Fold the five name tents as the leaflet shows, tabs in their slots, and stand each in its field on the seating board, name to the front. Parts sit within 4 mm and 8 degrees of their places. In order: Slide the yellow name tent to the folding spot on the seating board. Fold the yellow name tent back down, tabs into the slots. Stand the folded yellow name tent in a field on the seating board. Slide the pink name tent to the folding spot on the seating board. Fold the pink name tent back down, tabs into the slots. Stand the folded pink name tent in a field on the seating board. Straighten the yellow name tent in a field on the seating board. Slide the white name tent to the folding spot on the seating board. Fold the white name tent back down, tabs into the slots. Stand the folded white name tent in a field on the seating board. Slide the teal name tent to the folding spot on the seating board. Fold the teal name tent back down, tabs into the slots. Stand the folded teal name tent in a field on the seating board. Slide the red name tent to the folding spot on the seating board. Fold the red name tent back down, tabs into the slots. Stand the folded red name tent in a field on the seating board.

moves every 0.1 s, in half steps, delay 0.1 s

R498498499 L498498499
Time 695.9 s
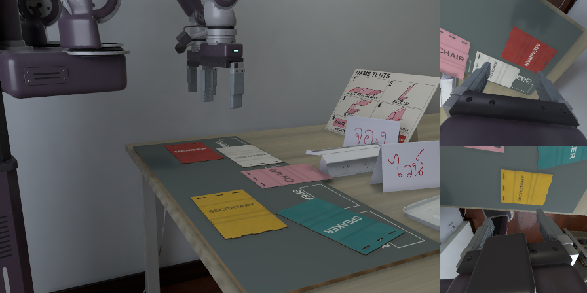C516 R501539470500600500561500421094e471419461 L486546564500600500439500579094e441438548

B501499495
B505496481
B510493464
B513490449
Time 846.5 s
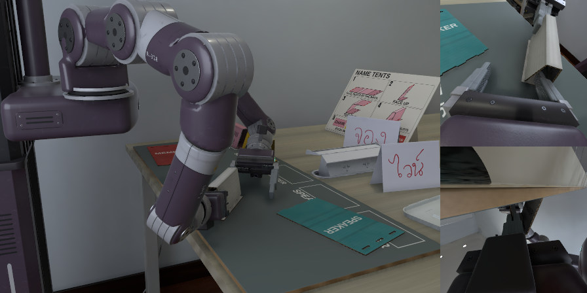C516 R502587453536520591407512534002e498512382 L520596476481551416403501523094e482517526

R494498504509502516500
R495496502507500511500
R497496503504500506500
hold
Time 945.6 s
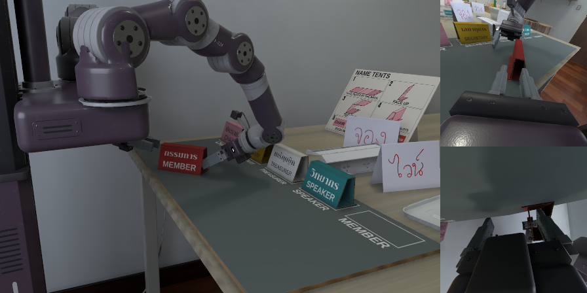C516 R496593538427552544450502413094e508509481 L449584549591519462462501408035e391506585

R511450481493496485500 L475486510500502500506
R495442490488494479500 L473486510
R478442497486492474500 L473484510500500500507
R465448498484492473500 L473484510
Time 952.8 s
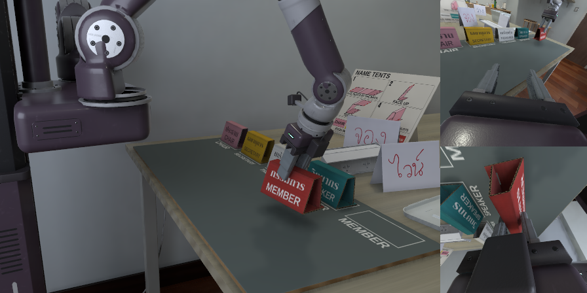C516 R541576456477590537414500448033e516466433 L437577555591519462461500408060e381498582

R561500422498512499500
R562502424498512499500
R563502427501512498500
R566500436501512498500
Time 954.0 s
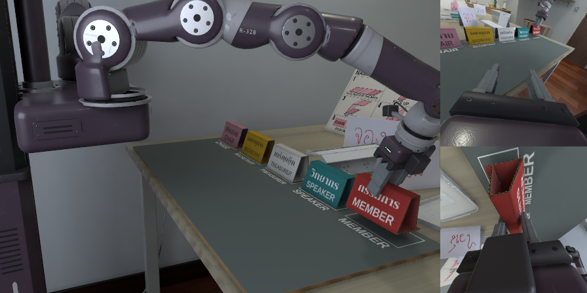C516 R585580442482590540408499461033e532500422 L437577555591519462461500408060e381498582

R508518503
hold
hold
R500498500501502498500
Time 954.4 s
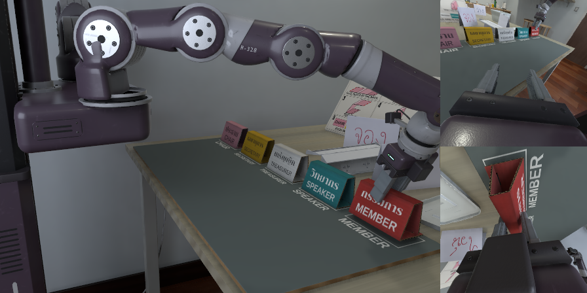C516 R587583443483590540408500461033e533508423 L437577555591519462461500408060e381498582

hold
R499498497
hold
R496500499
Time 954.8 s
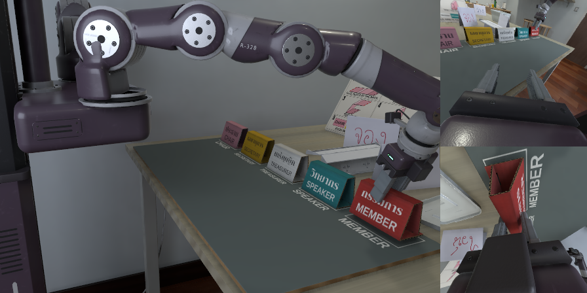C516 R587583443483590540408500461033e533507423 L437577555591519462461500408060e381498582

R496504499
R496506499
R497506497
R499506497
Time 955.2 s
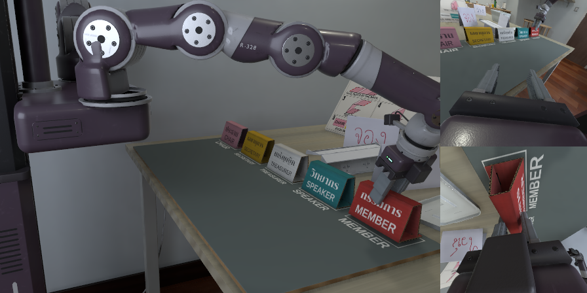C516 R587584443483590540408500461033e533507423 L437577555591519462461500408060e381498582

R498504499
R498504499
R499502497
hold
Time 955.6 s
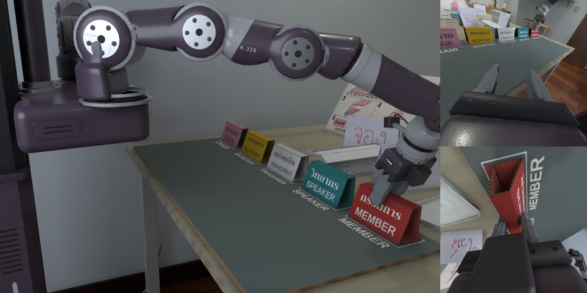C516 R587586443483590540408500461033e533509423 L437577555591519462461500408060e381498582

hold
hold
R499500497500498500513
hold
R498498499500500500500
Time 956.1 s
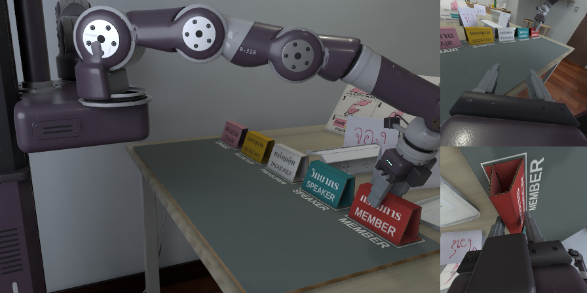C516 R587586442483590540408500461046e533509423 L437577555591519462461500408060e381498582

hold
hold
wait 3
R500498500
hold
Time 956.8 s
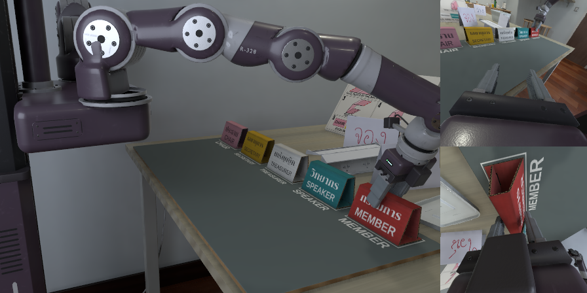C516 R587586442483590540408500461046e533509423 L437577555591519462461500408060e381498582

hold
hold
R496488499500500500503
R496474499500500500506
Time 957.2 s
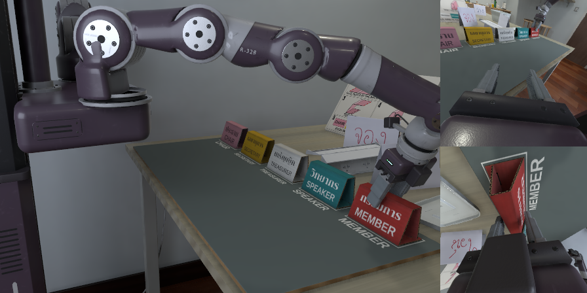C516 R587586443483590540408500461046e533509423 L437577555591519462461500408060e381498582

R499458497
R497450497500500500504
R492438499
R483434500500500500503
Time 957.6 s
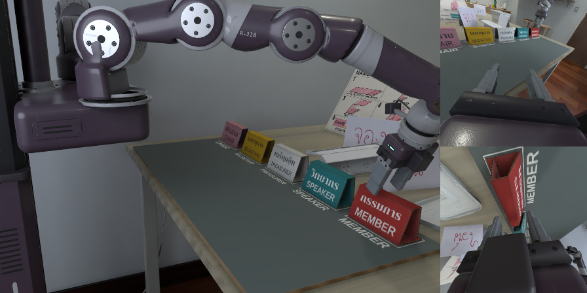C516 R586575442483590540408500461056e532497423 L437577555591519462461500408060e381498582

R460450499
R437470497500500500503
R423480497
R419482495501498503503
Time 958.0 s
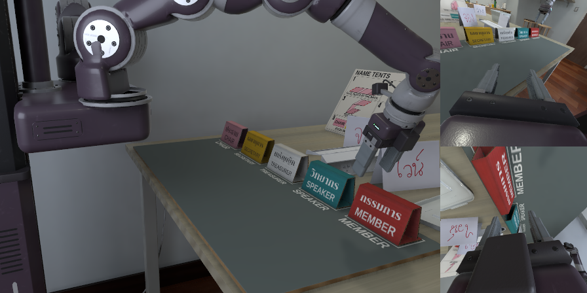C516 R577568442484590540408501462062e528483423 L437577555591519462461500408060e381498582

R420486493
R422488494499500502503
R424490495
R424490493499498502503
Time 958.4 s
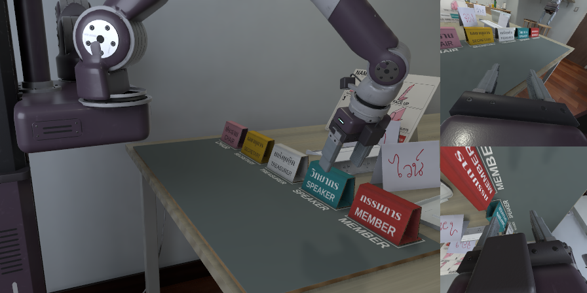C516 R558565442484590540408501462068e518465422 L437577555591519462461500408060e381498582

R424492495e472456497
R425494497499500502503
R425494495
R426496493499500502503
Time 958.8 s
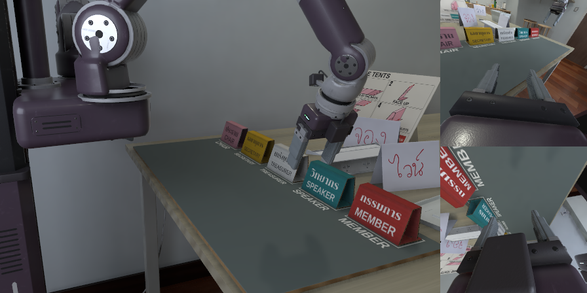C516 R545564441484590540408501462074e513458422 L437577555591519462461500408060e381498582

R436492490
R446490490502498501503
R460490494
R472494497
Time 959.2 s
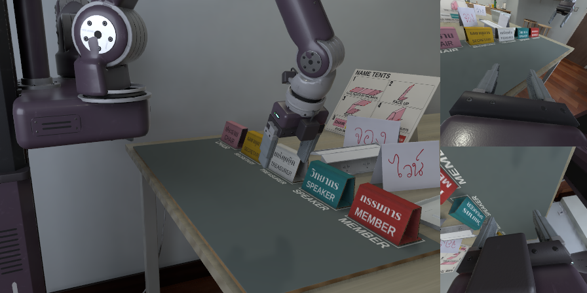C516 R531562440484590540408501461080e504451421 L437577555591519462461500408060e381498582

R484498499499500502500
hold
hold
R501498498
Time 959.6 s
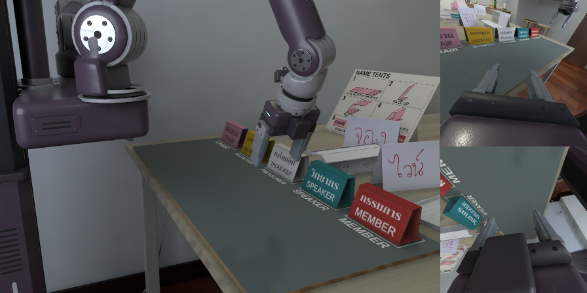C516 R529562440484590540408500461080e504451421 L437577555591519462461500408060e381498582

hold
hold
hold
hold
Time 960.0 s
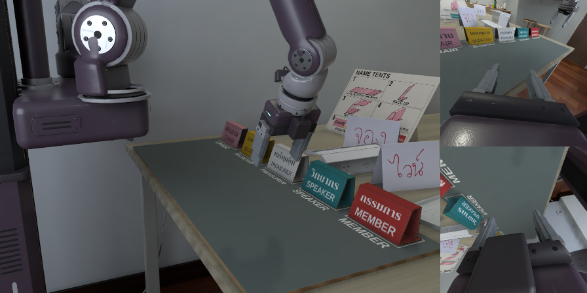C516 R529562439483590540408500461080e504451421 L437577555591519462461500408060e381498582

hold
hold
hold
hold
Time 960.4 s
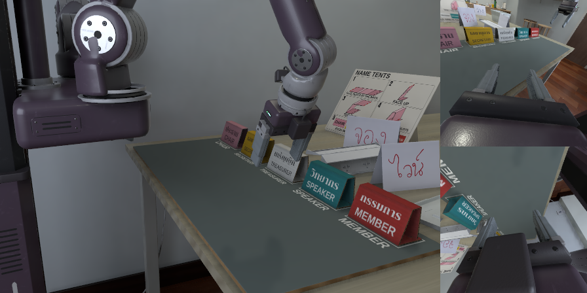C516 R529562439483590540408500461080e504451421 L437577555591519462461500408060e381498582

done
